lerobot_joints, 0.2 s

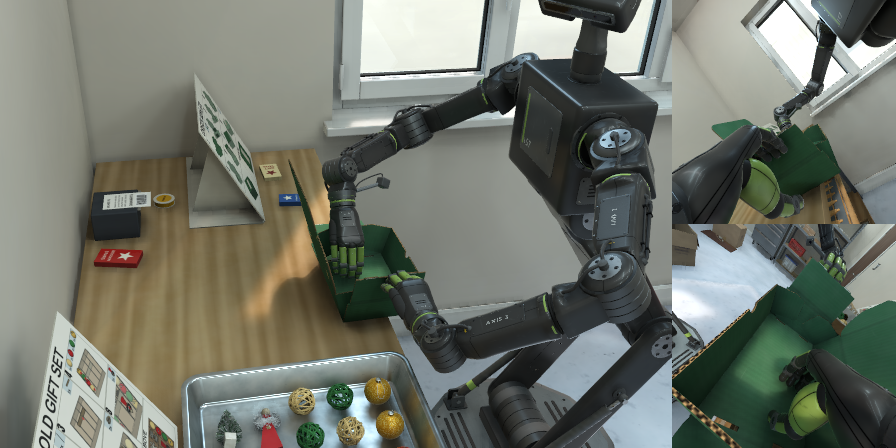R joints 50 31 -62 82 85 -65 -54, 473 -73 817, 0 1 -100, 1 100 1, 42, tips 15 18 124, 21 76 125, 4 75 125, -13 76 122, -28 78 110. L joints 62 62 -95 82 -2 63 59, 423 203 902, 5 -70 -71, -6 71 -71, 62, tips 15 -7 125, 21 -85 126, 4 -85 126, -13 -86 122, -27 -88 109. Torso joints 442. Base. Camera 805 1357 1791, -17 -85 -51, -98 19 2
{"right_j1.pos": 49.6, "right_j2.pos": 30.8, "right_j3.pos": -61.7, "right_j4.pos": 82.2, "right_j5.pos": 85.0, "right_j6.pos": -64.9, "right_j7.pos": -53.6, "right_grip.pos": 44, "right_thumb_x.pos": 15.1, "right_thumb_y.pos": 18.2, "right_thumb_z.pos": 124.1, "right_index_x.pos": 20.9, "right_index_y.pos": 75.7, "right_index_z.pos": 125.4, "right_middle_x.pos": 4.5, "right_middle_y.pos": 75.4, "right_middle_z.pos": 125.0, "right_ring_x.pos": -12.7, "right_ring_y.pos": 76.1, "right_ring_z.pos": 121.8, "right_little_x.pos": -27.9, "right_little_y.pos": 78.1, "right_little_z.pos": 109.6, "left_j1.pos": 62.2, "left_j2.pos": 62.4, "left_j3.pos": -95.4, "left_j4.pos": 81.8, "left_j5.pos": -2.3, "left_j6.pos": 62.6, "left_j7.pos": 59.0, "left_grip.pos": 65, "left_thumb_x.pos": 14.5, "left_thumb_y.pos": -7.5, "left_thumb_z.pos": 124.5, "left_index_x.pos": 20.8, "left_index_y.pos": -85.0, "left_index_z.pos": 125.5, "left_middle_x.pos": 4.0, "left_middle_y.pos": -84.9, "left_middle_z.pos": 125.6, "left_ring_x.pos": -12.9, "left_ring_y.pos": -86.0, "left_ring_z.pos": 121.5, "left_little_x.pos": -27.4, "left_little_y.pos": -88.2, "left_little_z.pos": 109.5, "t1.pos": 442.3, "forward.pos": 0.0, "left.pos": 0.0, "turn_left.pos": 0.0}

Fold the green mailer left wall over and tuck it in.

{"right_j1.pos": 48.6, "right_j2.pos": 30.5, "right_j3.pos": -62.2, "right_j4.pos": 81.1, "right_j5.pos": 84.7, "right_j6.pos": -64.1, "right_j7.pos": -54.7, "right_grip.pos": 44, "right_thumb_x.pos": 15.3, "right_thumb_y.pos": 19.6, "right_thumb_z.pos": 124.6, "right_index_x.pos": 21.6, "right_index_y.pos": 77.1, "right_index_z.pos": 125.7, "right_middle_x.pos": 4.5, "right_middle_y.pos": 75.5, "right_middle_z.pos": 125.0, "right_ring_x.pos": -12.6, "right_ring_y.pos": 76.1, "right_ring_z.pos": 121.1, "right_little_x.pos": -27.6, "right_little_y.pos": 77.5, "right_little_z.pos": 109.6, "left_j1.pos": 64.5, "left_j2.pos": 61.1, "left_j3.pos": -97.1, "left_j4.pos": 82.8, "left_j5.pos": -2.0, "left_j6.pos": 61.3, "left_j7.pos": 59.7, "left_grip.pos": 65, "left_thumb_x.pos": 14.7, "left_thumb_y.pos": -7.7, "left_thumb_z.pos": 124.6, "left_index_x.pos": 20.8, "left_index_y.pos": -85.1, "left_index_z.pos": 125.5, "left_middle_x.pos": 4.0, "left_middle_y.pos": -85.9, "left_middle_z.pos": 125.7, "left_ring_x.pos": -13.0, "left_ring_y.pos": -86.0, "left_ring_z.pos": 121.5, "left_little_x.pos": -27.4, "left_little_y.pos": -88.3, "left_little_z.pos": 109.4, "t1.pos": 442.7, "forward.pos": -0.1, "left.pos": 0.2, "turn_left.pos": 0.0}
